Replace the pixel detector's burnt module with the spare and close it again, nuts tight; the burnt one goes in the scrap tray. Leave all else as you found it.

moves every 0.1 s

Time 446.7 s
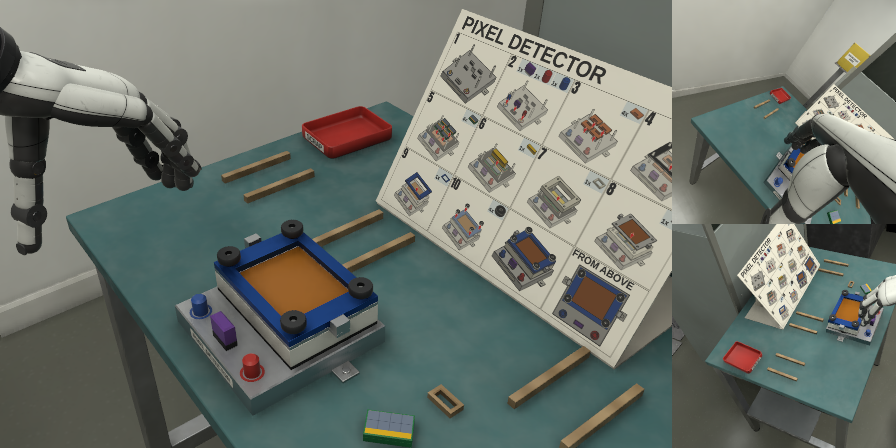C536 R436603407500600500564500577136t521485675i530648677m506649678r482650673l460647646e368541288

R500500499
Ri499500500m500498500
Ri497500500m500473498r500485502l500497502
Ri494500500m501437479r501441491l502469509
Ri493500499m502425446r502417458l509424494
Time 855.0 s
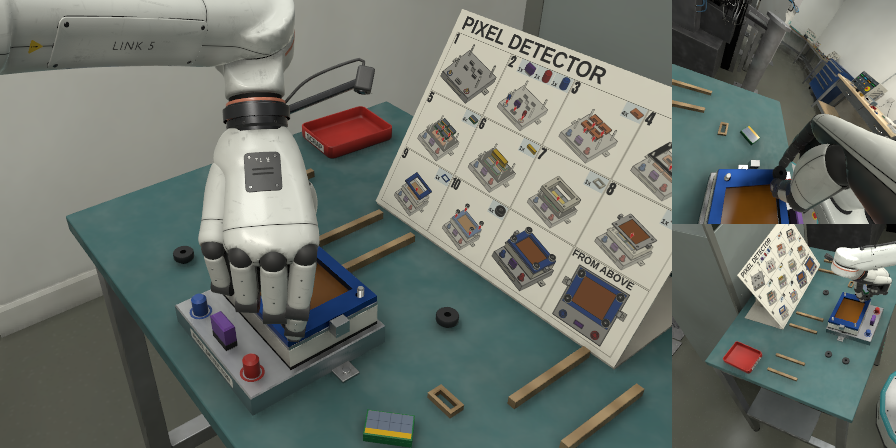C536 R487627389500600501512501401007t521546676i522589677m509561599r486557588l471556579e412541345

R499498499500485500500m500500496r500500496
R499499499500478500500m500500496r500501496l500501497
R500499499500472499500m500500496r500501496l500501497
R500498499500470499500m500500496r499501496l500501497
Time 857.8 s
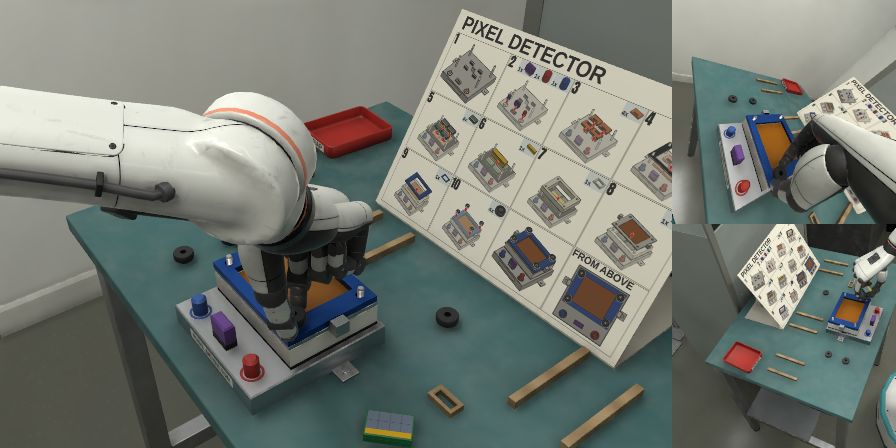C536 R487626389502600500517500598008t521546676i522588677m509563589r485561579l468559572e387541328

R500500501500470501500
R500501500500470502500
R500501500499470502500
R500501501499470502500
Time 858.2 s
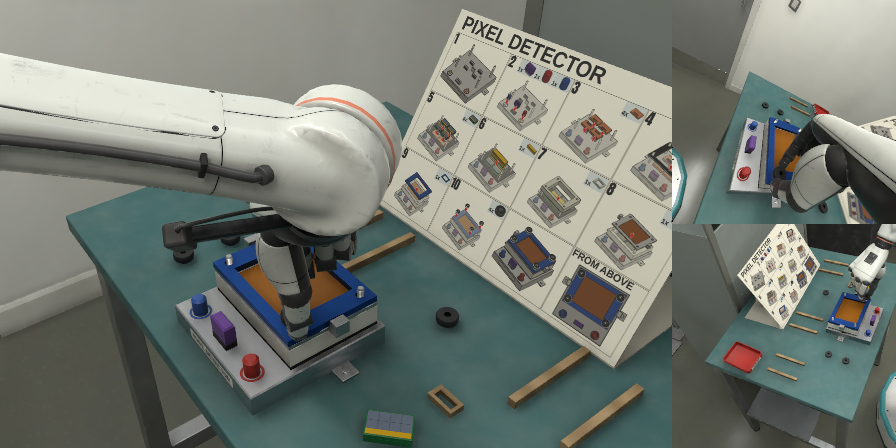C536 R487626389502600500471501596008t521546676i522588677m509563589r485561579l468559572e401540332

R499501501499471502500
R499500500499476502500
R499500500499481502500
R499500500499489502500
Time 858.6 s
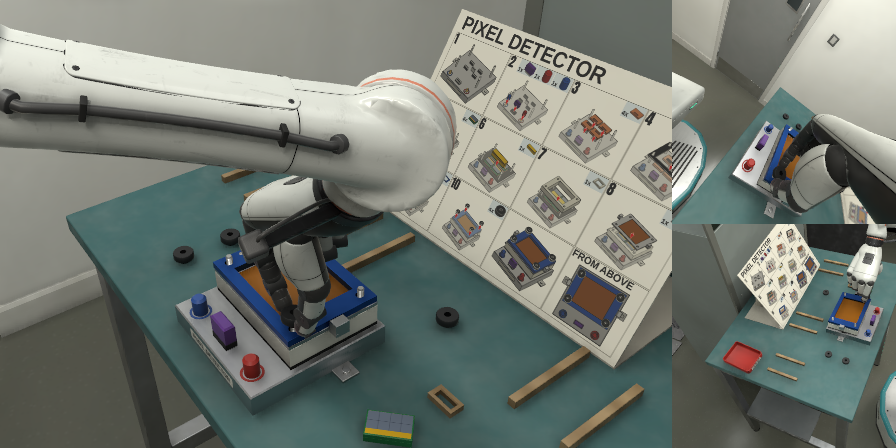C536 R487626389502600501443500582008t521546676i522588677m509563589r485561579l468559572e413541336

hold
hold
hold
hold
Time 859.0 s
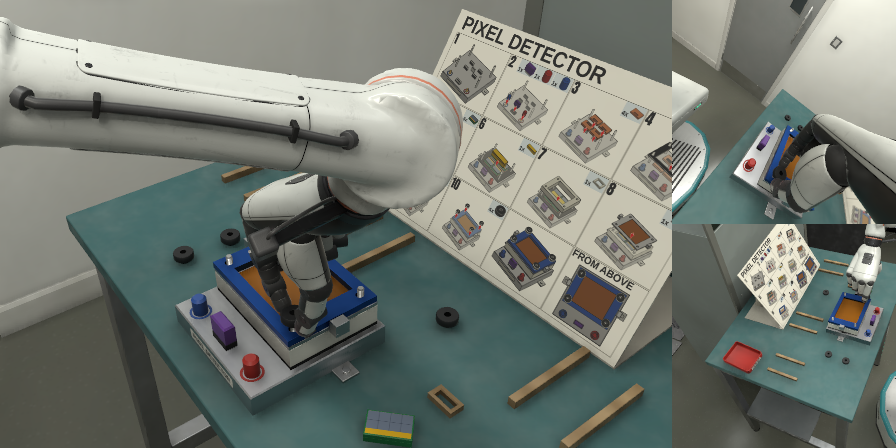C536 R487626389501600500441500581008t521546676i522589677m509563589r485561579l468559572e414541336

hold
R499499500
R499498499
R499498499
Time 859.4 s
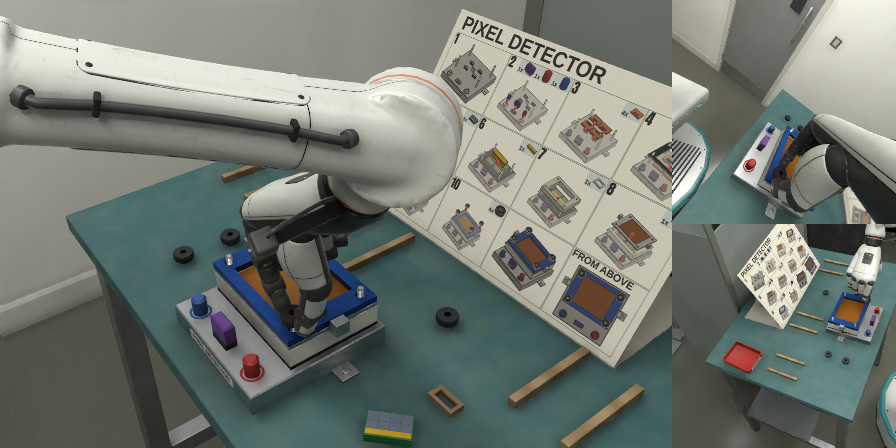C536 R487626388500600500441500581008t521546676i522589677m509563589r485561579l468559572e414541336

R499498499
R499497500
R500497500
Rt502510498
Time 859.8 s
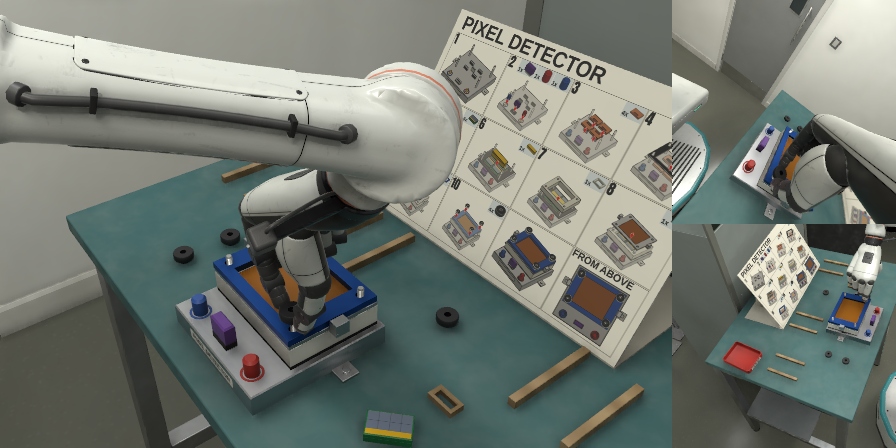C536 R487625389500600500441500581008t521547676i522589677m509563589r485561579l468559572e414541336

R500498499
R500496500
R500495500
R499496500
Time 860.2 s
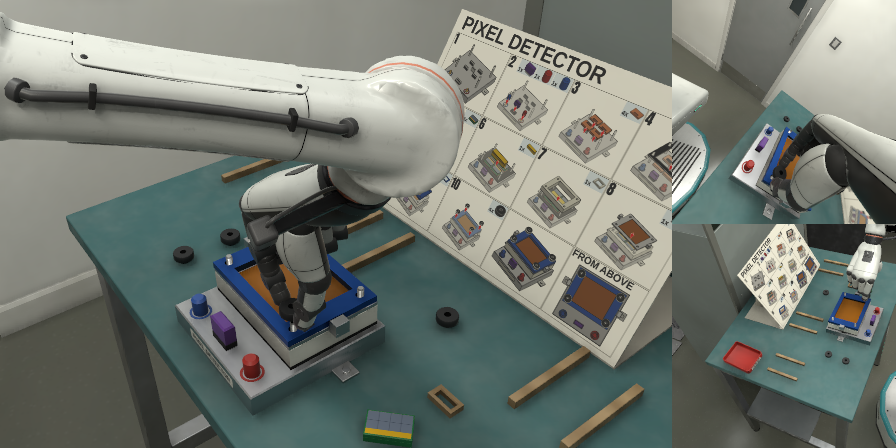C536 R487624389500600500441500581008t522547676i522589677m509563589r485561579l468559572e414541336

R499496499
R499495499
R499495500
hold
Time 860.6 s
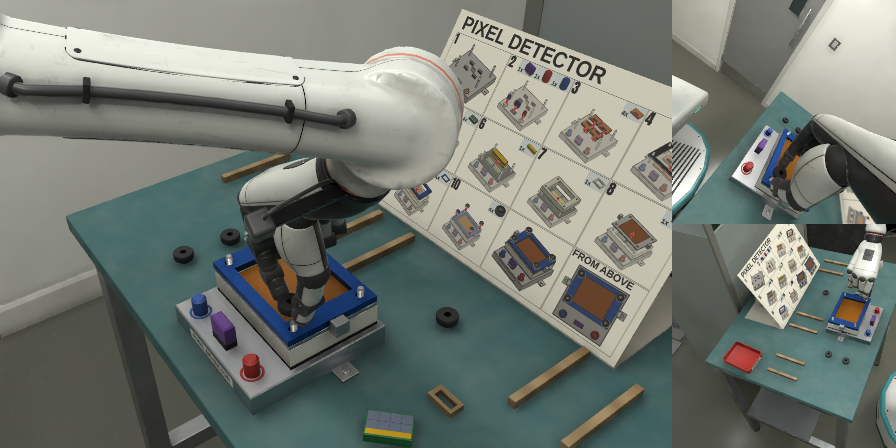C536 R487622389500600500441500581008t522547676i522589677m509563589r485561579l468559572e413541336

hold
R500500499
hold
hold
R500496500
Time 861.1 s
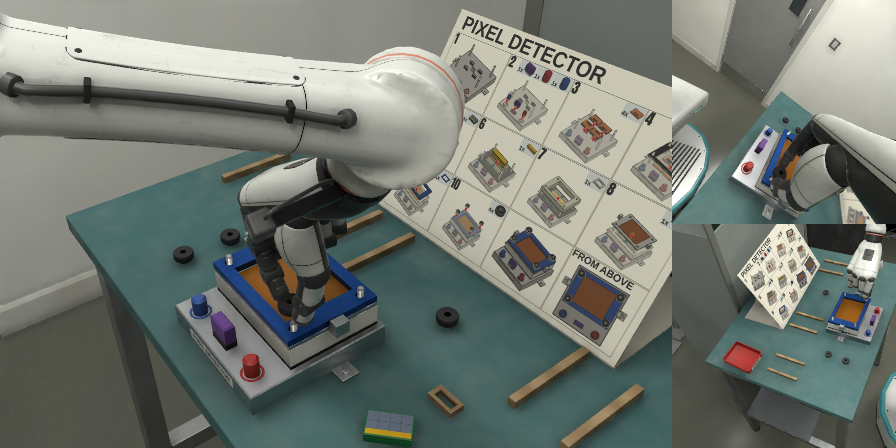C536 R487622388500600500441500581008t522547676i522589677m509563589r485561579l468559572e413541336

R500493500
R501492502
R503492504500501500500
R506494506500505500500
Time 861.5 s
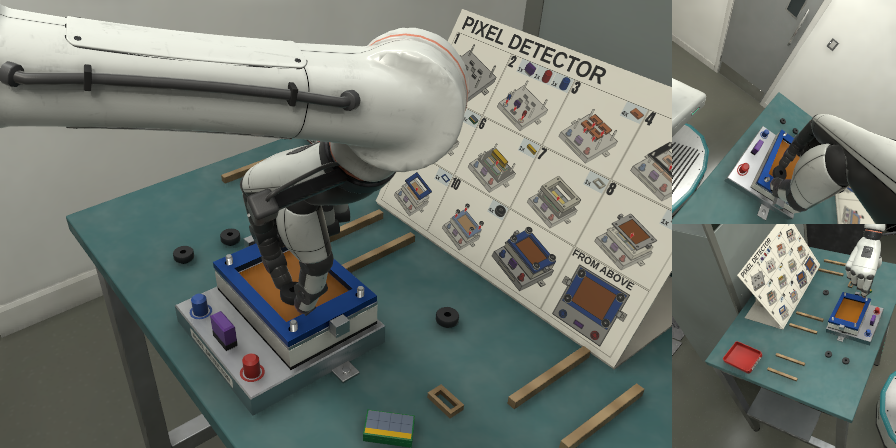C536 R488619390500600500442500582008t522547676i522589677m509563589r485561579l468559572e414541336

R508497507500509500500
R509498509500511500500
R510499510500512500500
R511499510501513499500
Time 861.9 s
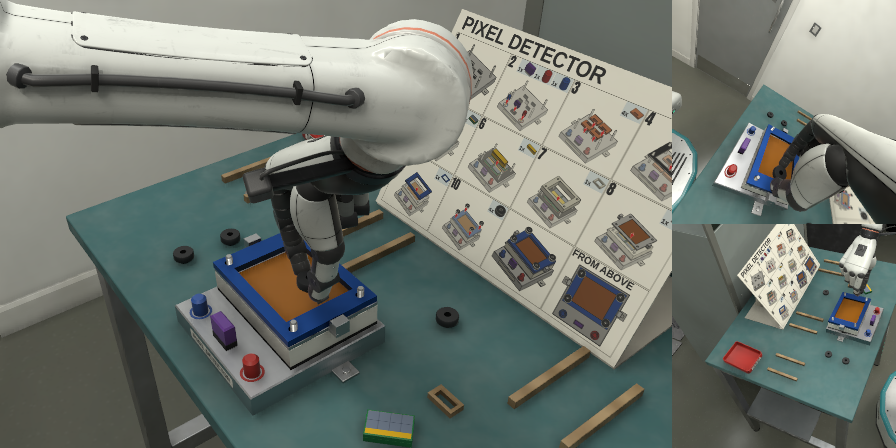C536 R492618394499600499457501590008t522547676i522589677m509563589r485561579l468559572e415541337

R512498511501514499500
R512498512501515499500
R513499513501516498500
R513499513501516498500
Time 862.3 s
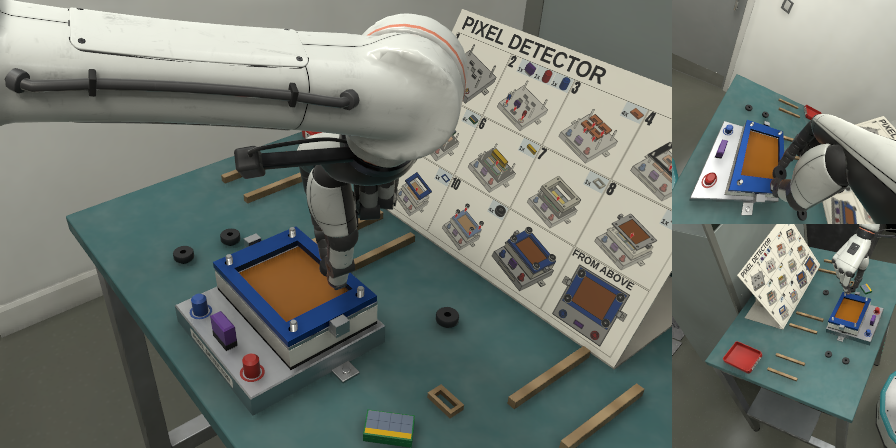C536 R498618400499600499479501598008t522547676i522589677m509563589r485561579l468559572e414541337

R513499513501516499500
R514499514501517499500
R514499515501517498500
R515500516501518498500
